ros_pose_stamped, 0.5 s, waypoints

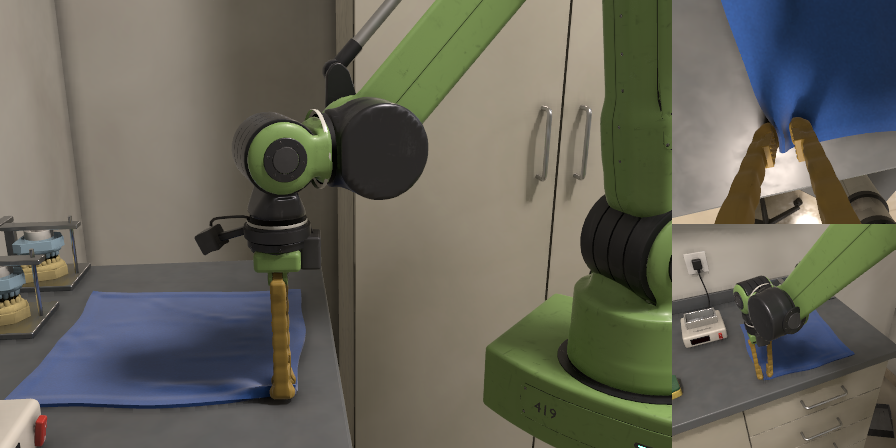R 479 -253 20, 0 0 -100, -74 -67 0, 11. Camera 937 220 392, -73 -62 -28, -65 76 -1
pose: {position: {x: 0.4795, y: -0.2527, z: 0.0196}, orientation: {x: 0.914, y: -0.407, z: 0.000, w: 0.001}}
gripper: {position: 0.0112}

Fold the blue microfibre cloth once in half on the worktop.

pose: {position: {x: 0.4749, y: -0.2567, z: 0.0176}, orientation: {x: 0.913, y: -0.407, z: 0.001, w: 0.001}}
gripper: {position: 0.0000}
